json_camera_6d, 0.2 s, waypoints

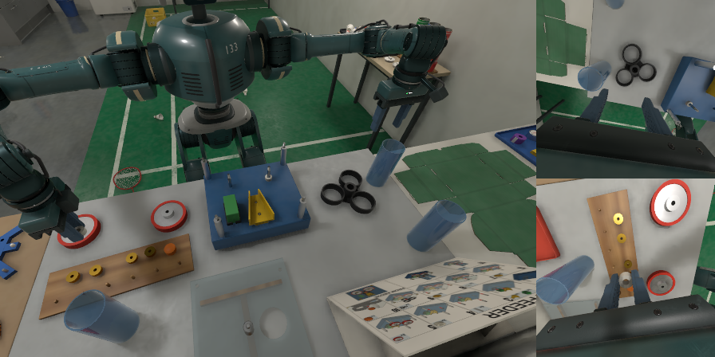R -429 117 539, -1 66 75, -37 -70 61, 21. L 325 -150 663, -1 65 76, -97 19 -18, 60. Base. Camera 693, 1 -65 -76
{"right": {"position": [-0.429, 0.117, 0.539], "rotation": [-0.927, 0.273, -0.256, -0.374, -0.701, 0.608], "gripper": 0.021}, "left": {"position": [0.325, -0.150, 0.663], "rotation": [0.256, 0.734, -0.629, -0.966, 0.187, -0.176], "gripper": 0.060}, "base": [0.000, 0.000, 0.000]}

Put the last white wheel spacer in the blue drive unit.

{"right": {"position": [-0.387, 0.093, 0.559], "rotation": [-0.927, 0.277, -0.253, -0.375, -0.702, 0.606], "gripper": 0.000}, "left": {"position": [0.325, -0.149, 0.663], "rotation": [0.256, 0.733, -0.630, -0.967, 0.187, -0.176], "gripper": 0.060}, "base": [0.000, 0.000, 0.000]}
